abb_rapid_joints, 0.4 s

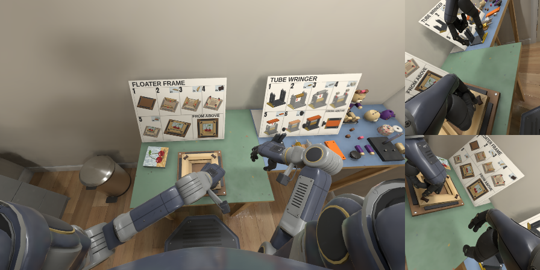R joints 23 -7 9 120 34 -96 -57, 345 -246 117, 0 0 -100, 82 58 0, 38, tips 15 20 124, 24 73 125, 7 73 125, -10 40 66, -21 39 59. L joints 66 13 -128 109 -4 -67 25, 293 -63 59, -1 1 -100, -74 67 1, 0, tips 21 -45 80, 17 -48 124, 6 -43 74, -10 -40 66, -22 -39 60. Torso joints 662. Base. Camera 102 -5 710, 55 -2 -84, -5 -100 0
T_ROB_R: MoveAbsJ [22.7,-6.7,8.5,120.2,34.4,-95.5,-57.2], vmax, fine, tool0;
T_ROB_R: g_MoveTo 38.1;
T_ROB_R: Set_thumb [15.0,20.2,124.4];
T_ROB_R: Set_index [23.9,73.2,125.4];
T_ROB_R: Set_middle [6.5,73.4,125.3];
T_ROB_R: Set_ring [-9.6,40.1,65.9];
T_ROB_R: Set_little [-21.2,38.8,59.4];
T_ROB_L: MoveAbsJ [65.8,12.9,-127.9,108.7,-4.3,-66.9,24.6], vmax, fine, tool0;
T_ROB_L: g_MoveTo 0.0;
T_ROB_L: Set_thumb [20.7,-44.5,80.1];
T_ROB_L: Set_index [17.2,-47.7,124.5];
T_ROB_L: Set_middle [5.8,-43.1,74.5];
T_ROB_L: Set_ring [-10.1,-40.5,65.8];
T_ROB_L: Set_little [-22.0,-38.7,59.6];
Set_torso [662.3];
Set_base [0.0,0.0,0.0];

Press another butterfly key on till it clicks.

T_ROB_R: MoveAbsJ [22.7,-6.7,8.6,120.2,34.4,-95.5,-57.2], vmax, fine, tool0;
T_ROB_R: Set_thumb [14.9,20.3,124.4];
T_ROB_R: Set_index [23.9,73.4,125.4];
T_ROB_R: Set_middle [6.5,74.2,125.3];
T_ROB_R: Set_ring [-9.7,40.1,65.9];
T_ROB_R: Set_little [-21.1,38.8,59.5];
T_ROB_L: MoveAbsJ [65.4,12.1,-127.8,107.5,-5.1,-66.1,24.7], vmax, fine, tool0;
T_ROB_L: Set_thumb [20.7,-44.6,80.2];
T_ROB_L: Set_index [16.8,-48.4,124.3];
T_ROB_L: Set_middle [5.9,-43.6,74.9];
T_ROB_L: Set_ring [-10.1,-40.5,65.7];
T_ROB_L: Set_little [-22.0,-38.7,59.5];
Set_base [-0.2,0.2,0.0];
